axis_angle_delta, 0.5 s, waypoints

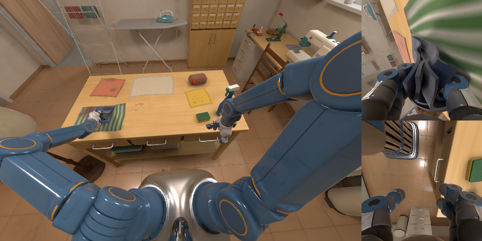R 328 -231 1052, 0 0 -100, 100 0 0, 56, tips 0 -40 116, 15 39 118, -15 39 118. L 589 524 930, 84 15 -52, -54 12 -83, 9, tips 0 17 114, 15 -14 116, -16 -15 116. Camera 52 -5 1613, 56 -4 -83, -7 -100 0

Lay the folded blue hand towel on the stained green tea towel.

right position: 0.0 0.0 0.0; gripper: 5.6; thumb: 0.0 0.1 0.0; index: 0.0 0.0 0.0; middle: 0.0 0.0 0.0
left position: -0.3 0.0 -0.3; rotation: 0.07 1.00 0.00 0.5; gripper: 0.0; thumb: 0.0 -0.5 -0.3; index: 0.1 0.5 -0.2; middle: 0.0 0.5 -0.3
